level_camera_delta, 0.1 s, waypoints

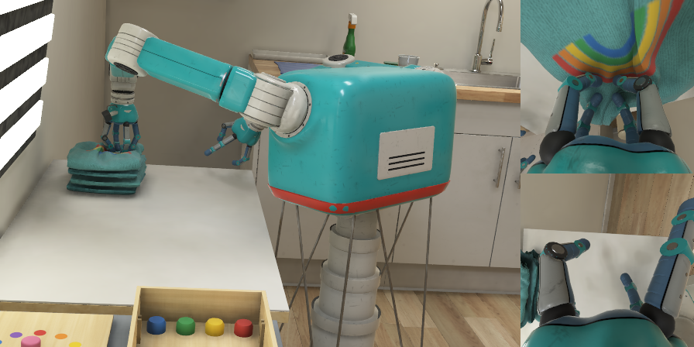R -48 531 2058, -52 74 43, 58 67 -46, 66, tips 0 -40 123, 96 0 108, 0 39 123, -97 0 108. L -328 518 1926, -1 100 0, -87 -1 -49, 26, tips 0 20 123, 19 0 123, 0 -19 123, -19 0 123. Base. Camera 1343, 2 28 96, 100 -8 0

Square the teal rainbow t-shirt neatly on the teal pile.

R500500500500500500501t500501500i500500500m500500500r501500501 L499487498499500500503t500500500i505500502m500497501r496500501 B500500500
